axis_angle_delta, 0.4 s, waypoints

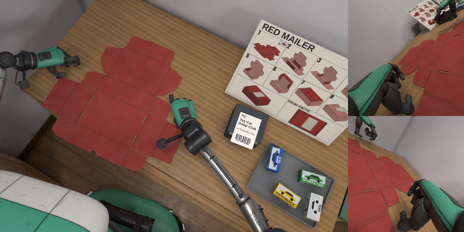R 521 -87 52, 22 22 -95, 79 52 31, 26, tips 16 17 108, 16 74 108, 6 43 75, -10 40 66, -21 39 59. L 557 330 50, 18 -26 -95, -69 65 -31, 25, tips 16 -19 107, 16 -74 108, 6 -44 75, -10 -40 66, -21 -39 60. Base. Camera 190 -183 960, 33 9 -94, 32 -95 2

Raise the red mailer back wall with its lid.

right position: -3.7 -2.2 -1.4; rotation: -0.23 0.07 0.97 17.6; gripper: 2.0; thumb: 0.0 0.4 -0.2; index: 0.0 -0.4 -0.1; middle: 0.0 0.0 0.0; ring: 0.0 0.0 -0.1; little: 0.0 0.0 0.0
left position: -3.4 2.7 -1.3; rotation: 0.24 0.02 -0.97 17.6; gripper: 2.1; thumb: 0.0 -0.3 -0.1; index: 0.0 0.4 -0.1; middle: 0.0 0.0 -0.1; ring: 0.0 0.0 0.0; little: 0.0 0.0 -0.1
base: 0.0 0.0 0.0
